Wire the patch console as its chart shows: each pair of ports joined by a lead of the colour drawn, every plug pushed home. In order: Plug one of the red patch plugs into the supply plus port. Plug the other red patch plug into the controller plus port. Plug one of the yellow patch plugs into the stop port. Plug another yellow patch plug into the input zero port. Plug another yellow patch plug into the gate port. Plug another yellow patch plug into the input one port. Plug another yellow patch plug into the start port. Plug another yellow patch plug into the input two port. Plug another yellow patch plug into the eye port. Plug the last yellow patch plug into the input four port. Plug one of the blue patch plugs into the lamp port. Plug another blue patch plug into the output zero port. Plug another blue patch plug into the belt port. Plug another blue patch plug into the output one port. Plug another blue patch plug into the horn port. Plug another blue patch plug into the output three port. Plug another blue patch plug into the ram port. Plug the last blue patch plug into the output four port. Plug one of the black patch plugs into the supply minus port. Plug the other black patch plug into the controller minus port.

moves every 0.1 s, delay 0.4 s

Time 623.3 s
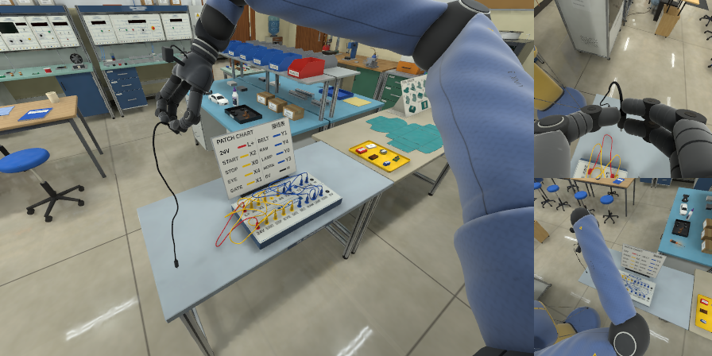C539 R440556374448575459432492572002t500485660i515507660m485512661e587513373 E487538

R500462503485499514500e503543506
R500474501490499510500
R499485499494499506500
R498494498t500515491i500490494m500486492
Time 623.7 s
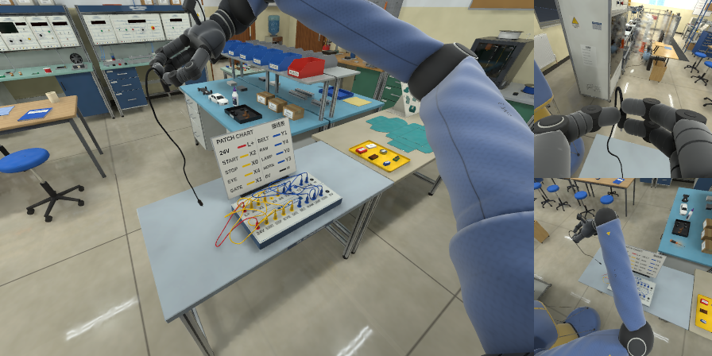C539 R441531378433543439431496573002t500485660i515507660m485512661e593530375 E487538

Rt500513492i500492495m500487493
R498499498499500501500t500512493i500493496m500488494
hold
hold
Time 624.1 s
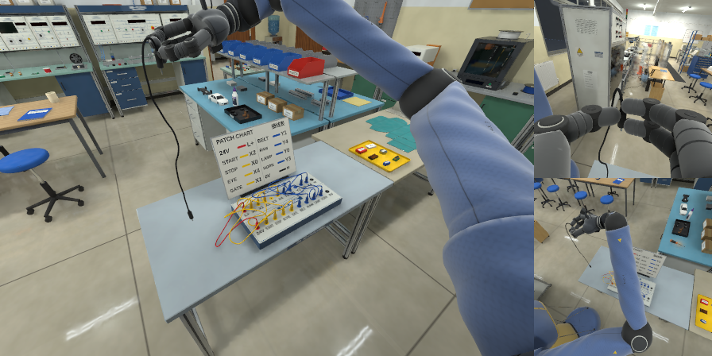C539 R442521379430527434431497572002t500485660i515507660m485512661e594542377 E487538

hold
hold
R498499497
hold
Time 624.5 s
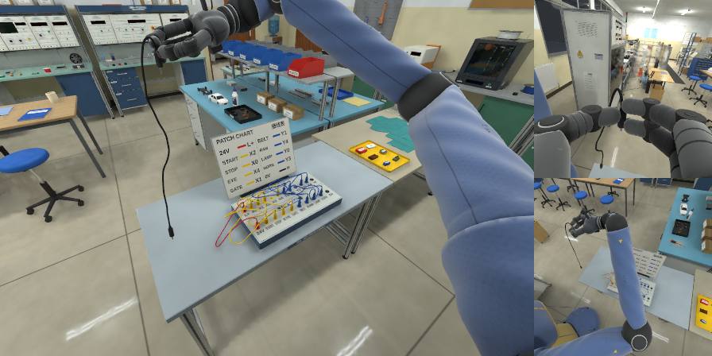C539 R442521379430525434431497572002t500485660i515507660m485512662e594544377 E487538

R498499498
R498499498
hold
hold
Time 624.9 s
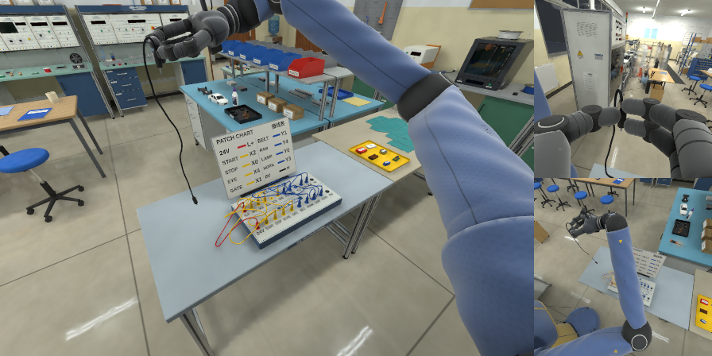C539 R441521379430525434431497572002t500485660i515507660m485512662e593545377 E487538

hold
hold
hold
hold
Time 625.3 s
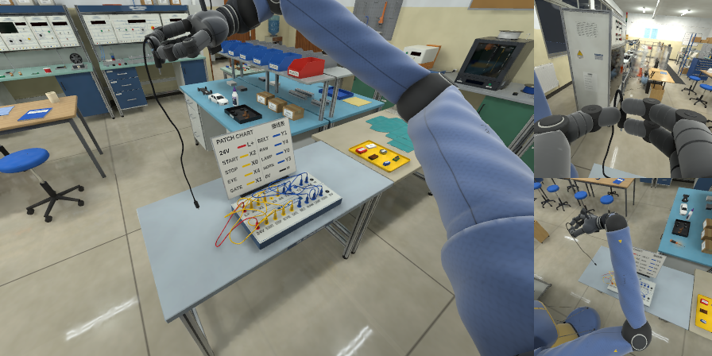C539 R441521379430525434431497572002t500485660i515507660m485512662e593545377 E487538

hold
hold
hold
hold
